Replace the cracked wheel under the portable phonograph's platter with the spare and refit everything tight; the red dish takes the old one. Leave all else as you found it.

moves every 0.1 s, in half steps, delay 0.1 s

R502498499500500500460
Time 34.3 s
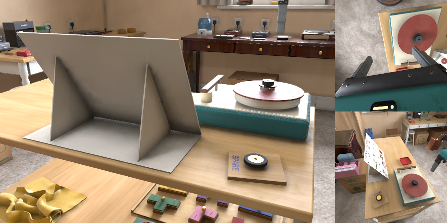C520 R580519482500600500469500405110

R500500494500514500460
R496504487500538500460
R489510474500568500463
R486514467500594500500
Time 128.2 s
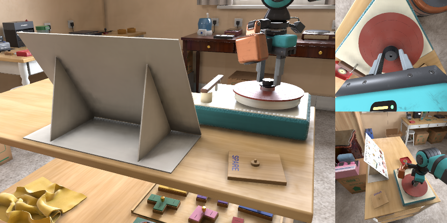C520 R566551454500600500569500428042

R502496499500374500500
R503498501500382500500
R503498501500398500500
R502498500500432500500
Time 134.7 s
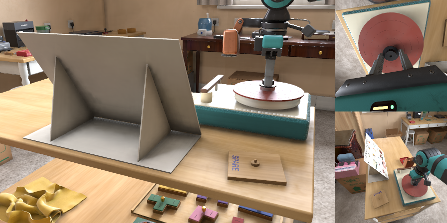C520 R566551454500600500479500402042

R502498500500372500500
R502498500500372500500
R502498501500372500500
R503498499500370500500
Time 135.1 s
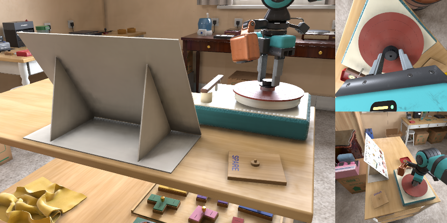C520 R566551454500600501553501415042

R501498499499370499500
R502498499499376498500
R500498500499388498500
R502498500500416500500
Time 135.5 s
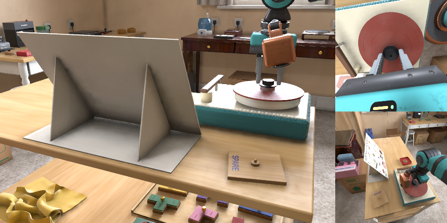C520 R566551454500600500597500477042

R502496500500452500500
hold
R502498500500496500500
R502498500500500500460
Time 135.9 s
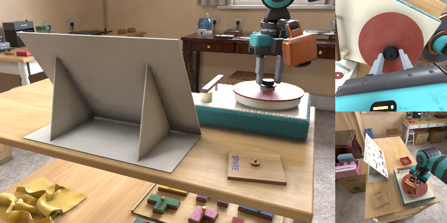C520 R566551454500600500599500516042

R502498500500500500460
R502498498500500500460
hold
R502498498500518500500
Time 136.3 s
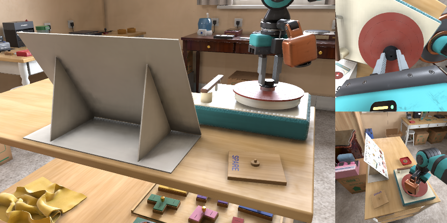C520 R566551454500600500599500516029

R502498498500550500500
R502498498500584500500
R502498500500608500500
R502498500500622500500
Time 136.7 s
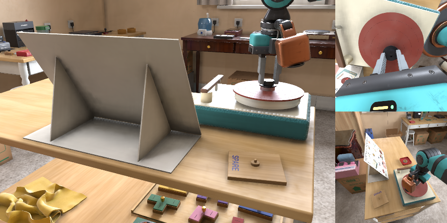C520 R566551454500600500600500492029

R502498500500628500500
R502498499500630500500
R502498499500628500500
R501498499500628500500
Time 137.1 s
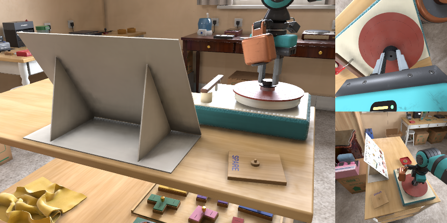C520 R566551454500600500567500426029

R501498498500628500500
R503498499500630500500
R502498498500630500500
R502498498500630500500
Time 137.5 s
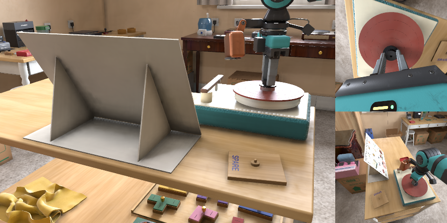C520 R566551454500600500496500400029

R501498498500628500500
R502498499500628500500
R502498499500628500500
R501498499500630500500
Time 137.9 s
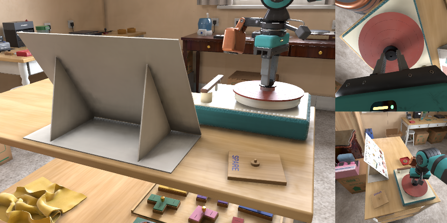C520 R566551454500600500420500440029

R501498498500630500500
R501498498500630500500
R502498498500628500500
R502498498500628502500
